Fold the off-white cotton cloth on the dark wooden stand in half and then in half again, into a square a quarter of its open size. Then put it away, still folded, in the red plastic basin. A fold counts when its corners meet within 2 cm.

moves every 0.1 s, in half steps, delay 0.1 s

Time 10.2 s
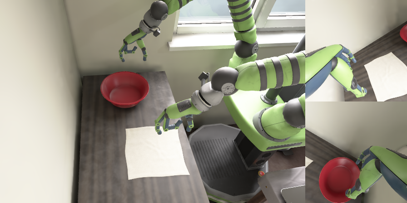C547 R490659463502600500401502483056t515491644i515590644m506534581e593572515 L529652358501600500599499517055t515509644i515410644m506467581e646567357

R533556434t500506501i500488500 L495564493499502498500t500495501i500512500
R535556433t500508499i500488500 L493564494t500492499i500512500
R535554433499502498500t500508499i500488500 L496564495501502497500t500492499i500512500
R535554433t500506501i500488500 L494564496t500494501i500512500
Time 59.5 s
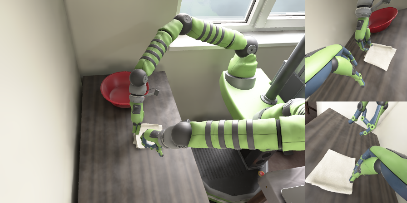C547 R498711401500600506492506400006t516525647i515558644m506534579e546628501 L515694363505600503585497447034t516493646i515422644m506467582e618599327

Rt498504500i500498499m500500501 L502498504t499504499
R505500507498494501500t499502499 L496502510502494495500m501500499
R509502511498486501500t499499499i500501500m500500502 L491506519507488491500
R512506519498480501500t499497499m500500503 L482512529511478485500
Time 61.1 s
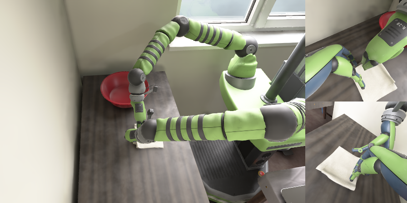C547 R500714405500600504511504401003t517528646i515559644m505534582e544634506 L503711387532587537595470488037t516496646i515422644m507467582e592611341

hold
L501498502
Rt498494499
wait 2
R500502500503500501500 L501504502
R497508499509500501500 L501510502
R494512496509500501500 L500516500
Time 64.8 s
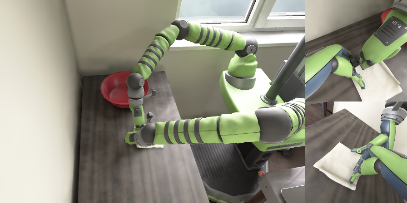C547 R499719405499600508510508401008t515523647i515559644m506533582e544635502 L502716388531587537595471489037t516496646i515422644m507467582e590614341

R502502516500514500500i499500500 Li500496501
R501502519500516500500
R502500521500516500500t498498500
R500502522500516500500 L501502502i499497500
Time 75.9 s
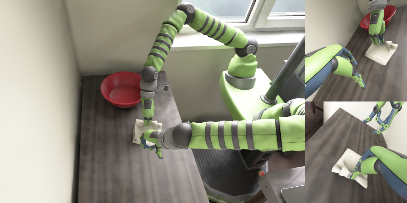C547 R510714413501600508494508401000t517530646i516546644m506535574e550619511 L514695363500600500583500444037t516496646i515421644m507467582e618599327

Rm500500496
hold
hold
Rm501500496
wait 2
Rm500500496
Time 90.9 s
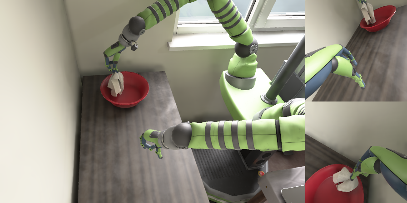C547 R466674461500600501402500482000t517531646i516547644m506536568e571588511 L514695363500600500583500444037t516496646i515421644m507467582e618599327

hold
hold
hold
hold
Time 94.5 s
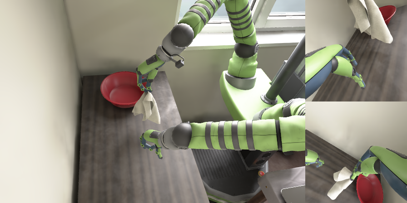C547 R506651406500600501402500482000t517531646i516547644m506536568e588577488 L514695362500600500583500444037t516496646i515421644m507467582e618599327

hold
hold
hold
hold
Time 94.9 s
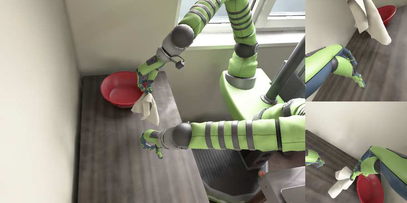C547 R506651406500600500402500482000t517531646i516547644m506536568e588577488 L514695363500600500583500444037t516496646i515421644m507467582e618599327

hold
hold
hold
hold
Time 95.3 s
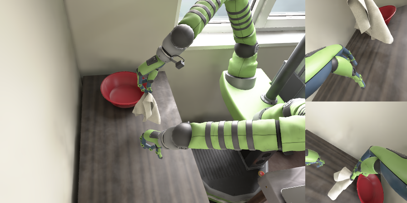C547 R506651406500600500402500482000t517531646i516547644m506536568e588577488 L514695363500600500583500444037t516496646i515421644m507467582e618599327

hold
hold
hold
hold
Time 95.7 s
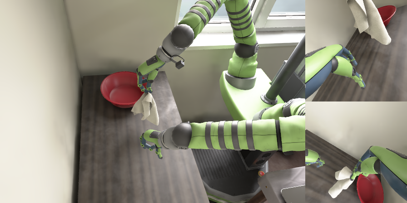C547 R506651406500600500402500482000t517531646i516547644m506536568e588577488 L514695363500600500583500444037t516496646i515421644m507467582e618599327

hold
hold
hold
hold
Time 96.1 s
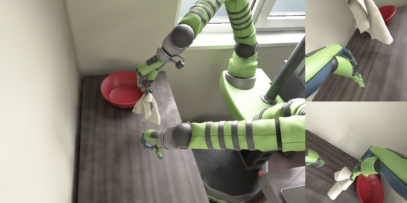C547 R506651406500600500402500482000t517531646i516547644m506536568e588577488 L514695363500600500583500444037t516496646i515421644m507467582e618599327

hold
hold
hold
hold
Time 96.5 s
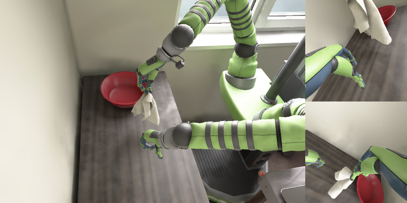C547 R506651406500600500402500482000t517531646i516547644m506536568e588577488 L514695363500600500583500444037t516496646i515421644m507467582e618599327

hold
hold
hold
hold
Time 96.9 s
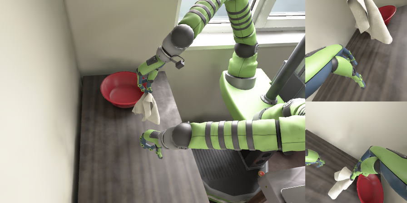C547 R506651406500600500402500482000t517531646i516547644m506536568e588577488 L514695363500600500583500444037t516496646i515421644m507467582e618599327

hold
hold
hold
hold
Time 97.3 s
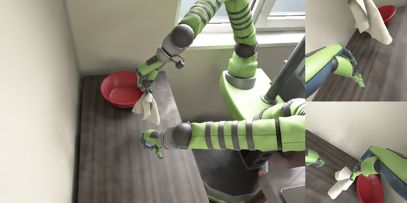C547 R506651406500600500402500482000t517531646i516547644m506536568e588577488 L514695363500600500583500444037t516496646i515421644m507467582e618599327

hold
hold
hold
hold
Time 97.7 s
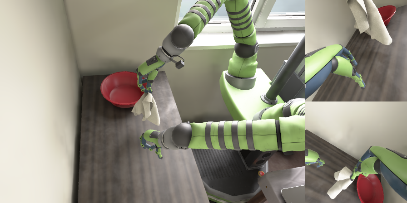C547 R506651406500600500402500482000t517531646i516547644m506536568e588577488 L514695363500600500583500444037t516496646i515421644m507467582e618599327

hold
hold
hold
hold
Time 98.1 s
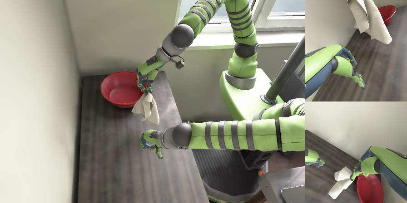C547 R506651406500600500402500482000t517531646i516547644m506536568e588577488 L514695363500600500583500444037t516496646i515421644m507467582e618599327

hold
hold
hold
hold
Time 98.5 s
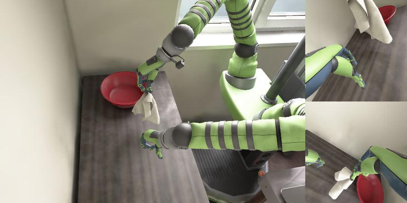C547 R506651406500600500402500482000t517531646i516547644m506536568e588577488 L514695363500600500583500444037t516496646i515421644m507467582e618599327

hold
hold
hold
hold
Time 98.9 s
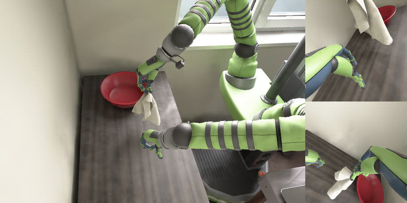C547 R506651406500600500402500482000t517531646i516547644m506536568e588577488 L514695363500600500583500444037t516496646i515421644m507467582e618599327

hold
hold
hold
hold
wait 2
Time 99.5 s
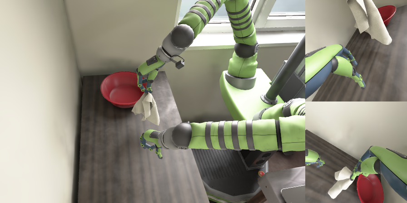C547 R506651406500600500402500482000t517531646i516547644m506536568e588577488 L514695363500600500583500444037t516496646i515421644m507467582e618599327

hold
hold
hold
hold
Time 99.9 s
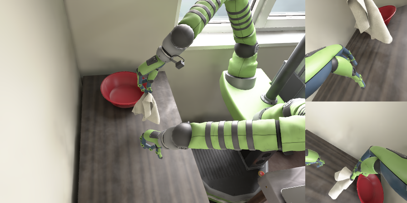C547 R506651406500600500402500482000t517531646i516547644m506536568e588577488 L514695363500600500583500444037t516496646i515421644m507467582e618599327

hold
R501498502500492500500 L498488505506496498500t499497500i500505500
R501498502500484500500 L496476510512490493500t499491501i500511500
R499498503498474501500 L491462515521482487500t499489501i500513500
R497498503498466501500 L488452518525478483500t498490501i500506500m500500499
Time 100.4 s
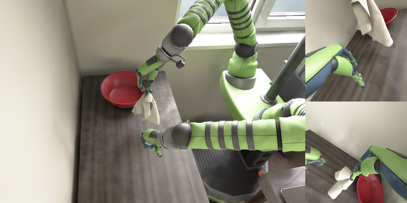C547 R506651405500600500403500474000t517531646i516547644m506536568e587577490 L513692364504600506586500448026t516489647i515431644m507466582e617599327

R494498502498460501500 L486446519528474479500t498497500i500504500
R494498502500458500500 L486444519530474479500t498497500
R494496502500458500500 L487442521530472479500
R494496502500458500500 L487442521530472479500t499497500
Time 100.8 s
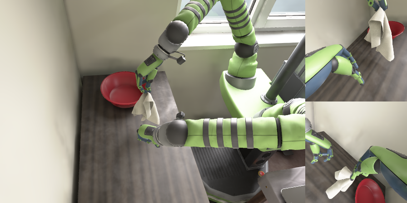C547 R505651405500600501412500452000t517531646i516547644m506536568e583579495 L511683368513596524592497462021t516486647i515435644m506466581e616599328

R496496502498456501500 L487444521530472479500t499500500i500501500
R496498502498456501500 L489446520533474480500t499498500i500504499m500501498
R494498502498456501500 L489448520533474480500t499499500i500501500m500501500
R494498502500458500500e454536530 L490450522533472480500t499500500i500501500m500501499
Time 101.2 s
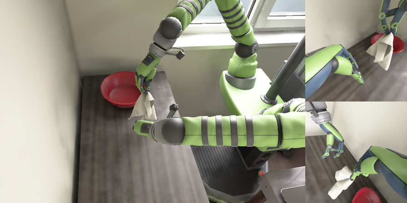C547 R504651405499600500428500431000t516531646i516547644m506536568e578582500 L509673372519587544597491476020t516486647i515437644m506465581e614599328

R494498502500460500500 L491456521530472479500t499497500i500502499m500501497
R496498502499462498500 L495466524530472479500t499497500m500500496
R498498501499468498500 L498476531530474479500m501500496
R498498501499476498500 L501490539530472479500t499500500i500497501m500501501
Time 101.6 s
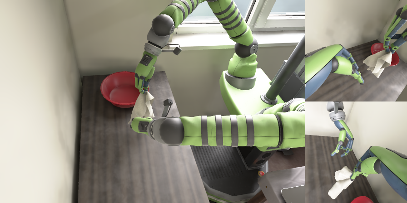C547 R503651405500600500445500416000t516531646i516547644m506536568e571588505 L508666377521575563598481490017t516484647i515439643m506465579e614599329

R499498503500486500500 L506508545530472479500t499499500i500499501
L511524547531474481500i500497501m500501501
R503498501498498501500 L511528543525478483500m501501501
R503498501 L510524535519484488500
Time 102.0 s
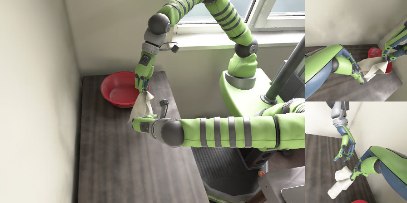C547 R502651405500600500451500413000t516531646i516547644m506536568e569590505 L509668385518560578596471501019t516484647i515436644m506465580e614601328

L507514521512490493500
hold
L503500503502498499500
hold
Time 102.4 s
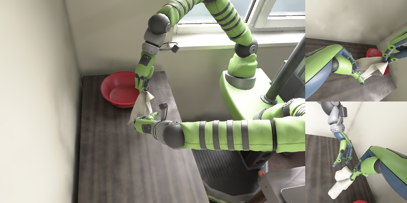C547 R502651405500600500451500413000t516531646i516547644m506536568e569590506 L509670388516555582594467503019t517484647i515436644m507465580e614601327

hold
hold
hold
hold
hold
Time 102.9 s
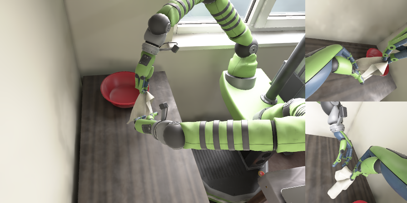C547 R502651405500600500451500413000t516531646i516547644m506536568e569590506 L509670388516556581594467503019t517484647i515436644m507465580e614601327

hold
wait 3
L501504513
L503512523
L504518531
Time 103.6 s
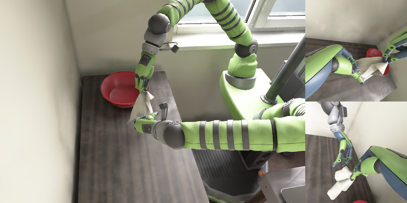C547 R502651405500600500451500413000t516531646i516547644m506536568e569590506 L509670389516556581594467503019t517484647i515436644m507465580e614601327

L504520531
L504520531
L506518530
hold
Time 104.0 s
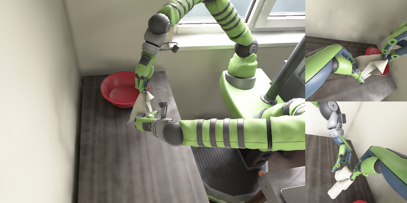C547 R502651405500600500451500413000t516531646i516547644m506536568e569590506 L510674394516556581594467503019t517484647i515436644m507465580e612602328

L505504511
hold
hold
hold
